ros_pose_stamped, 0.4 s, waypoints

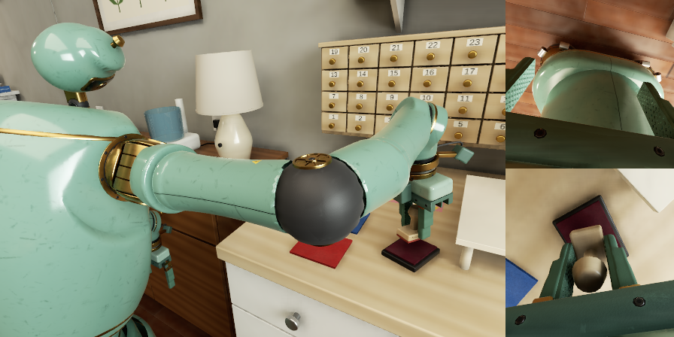R 427 -613 865, 12 -8 -99, -58 -81 -1, 31. L 286 88 535, 0 0 -100, 0 -100 0, 110. Camera -144 -673 1212, 73 57 -37, 58 -81 -9
right_pose: {position: {x: 0.4272, y: -0.6135, z: 0.8645}, orientation: {x: 0.949, y: -0.305, z: 0.071, w: 0.019}}
right_gripper: {position: 0.0307}
left_pose: {position: {x: 0.2860, y: 0.0883, z: 0.5349}, orientation: {x: -1.000, y: 0.000, z: 0.001, w: 0.000}}
left_gripper: {position: 0.1100}

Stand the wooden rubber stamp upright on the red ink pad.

right_pose: {position: {x: 0.4275, y: -0.6136, z: 0.8610}, orientation: {x: 0.949, y: -0.305, z: 0.071, w: 0.019}}
right_gripper: {position: 0.0000}
left_pose: {position: {x: 0.2860, y: 0.0884, z: 0.5348}, orientation: {x: -1.000, y: 0.000, z: 0.001, w: 0.000}}
